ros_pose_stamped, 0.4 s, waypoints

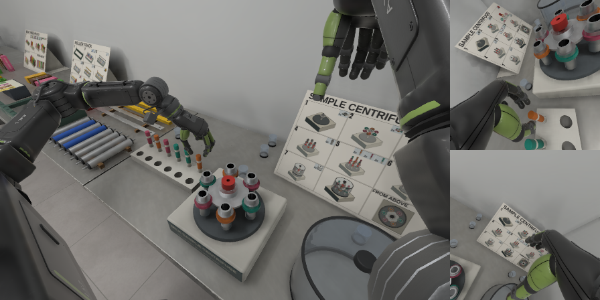R 520 -211 422, 0 0 -100, 100 0 0, 96, tips 15 -12 123, 21 106 124, 4 106 125, -13 107 122, -28 104 102. L 497 128 117, 0 0 -100, -60 80 0, 32, tips 15 -23 124, 23 -70 126, 6 -70 125, -10 -40 66, -21 -39 60. Base. Camera 164 -307 550, 57 54 -62, 67 -74 -3
right_pose: {position: {x: 0.5203, y: -0.2109, z: 0.4219}, orientation: {x: -0.707, y: -0.707, z: 0.001, w: 0.000}}
right_gripper: {position: 0.0960}
right_thumb: {thumb_x: 0.0149, thumb_y: -0.0120, thumb_z: 0.1231}
right_index: {index_x: 0.0211, index_y: 0.1056, index_z: 0.1242}
right_middle: {middle_x: 0.0039, middle_y: 0.1062, middle_z: 0.1253}
right_ring: {ring_x: -0.0125, ring_y: 0.1067, ring_z: 0.1216}
right_little: {little_x: -0.0282, little_y: 0.1044, little_z: 0.1022}
left_pose: {position: {x: 0.4968, y: 0.1280, z: 0.1170}, orientation: {x: 0.317, y: -0.948, z: 0.002, w: 0.001}}
left_gripper: {position: 0.0318}
left_thumb: {thumb_x: 0.0154, thumb_y: -0.0234, thumb_z: 0.1242}
left_index: {index_x: 0.0235, index_y: -0.0703, index_z: 0.1256}
left_middle: {middle_x: 0.0062, middle_y: -0.0701, middle_z: 0.1251}
left_ring: {ring_x: -0.0100, ring_y: -0.0401, ring_z: 0.0661}
left_little: {little_x: -0.0215, little_y: -0.0392, little_z: 0.0596}
base: {forward: 0.0000, left: 0.0000, turn_left: 0.000}

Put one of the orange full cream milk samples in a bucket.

right_pose: {position: {x: 0.5204, y: -0.2117, z: 0.4217}, orientation: {x: -0.707, y: -0.707, z: 0.001, w: 0.000}}
left_pose: {position: {x: 0.4967, y: 0.1281, z: 0.0969}, orientation: {x: 0.317, y: -0.948, z: 0.002, w: 0.000}}
left_thumb: {thumb_x: 0.0153, thumb_y: -0.0234, thumb_z: 0.1239}
left_index: {index_x: 0.0234, index_y: -0.0701, index_z: 0.1256}
left_middle: {middle_x: 0.0062, middle_y: -0.0704, middle_z: 0.1249}
left_ring: {ring_x: -0.0101, ring_y: -0.0401, ring_z: 0.0662}
left_little: {little_x: -0.0209, little_y: -0.0390, little_z: 0.0592}
base: {forward: 0.0002, left: 0.0004, turn_left: 0.001}
